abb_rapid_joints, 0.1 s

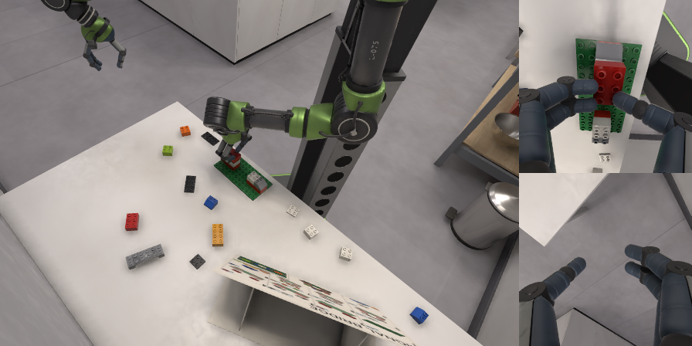R joints 0 52 23 -1 -115 -1, 644 -227 964, -1 0 -100, 100 1 -1, 46, tips 0 -33 146, 12 31 146, -12 31 146. L joints -23 -17 96 34 -100 59, 261 78 825, 1 0 -100, -81 -59 -1, 15, tips 0 16 126, 12 -16 129, -12 -16 129. Torso joints 776. Base. Camera 377 740 1629, -19 -58 -80, -98 17 11
T_ROB_R: MoveAbsJ [0.4,51.7,22.5,-0.8,-114.8,-0.9], vmax, fine, tool0;
T_ROB_R: g_MoveTo 46.4;
T_ROB_R: Set_thumb [0.0,-32.6,145.6];
T_ROB_R: Set_index [11.5,30.9,146.5];
T_ROB_R: Set_middle [-11.5,30.9,146.5];
T_ROB_L: MoveAbsJ [-23.1,-16.9,96.3,33.9,-100.2,58.9], vmax, fine, tool0;
T_ROB_L: g_MoveTo 15.3;
T_ROB_L: Set_thumb [0.0,16.3,125.9];
T_ROB_L: Set_index [11.5,-16.1,128.8];
T_ROB_L: Set_middle [-11.5,-16.0,128.7];
Set_torso [776.3];
Set_base [0.0,0.0,0.0];

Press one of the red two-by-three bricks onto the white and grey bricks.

T_ROB_R: MoveAbsJ [0.4,52.3,21.6,-0.8,-114.5,-0.9], vmax, fine, tool0;
T_ROB_R: Set_thumb [0.0,-32.5,144.9];
T_ROB_R: Set_index [11.5,30.4,146.2];
T_ROB_R: Set_middle [-11.5,30.4,146.2];
T_ROB_L: MoveAbsJ [-23.3,-16.6,95.7,33.7,-99.8,59.1], vmax, fine, tool0;
T_ROB_L: g_MoveTo 0.0;
T_ROB_L: Set_thumb [0.0,7.2,124.1];
T_ROB_L: Set_index [11.5,-7.4,126.9];
T_ROB_L: Set_middle [-11.5,-8.4,127.6];
Set_torso [774.8];
Set_base [0.1,0.0,0.0];
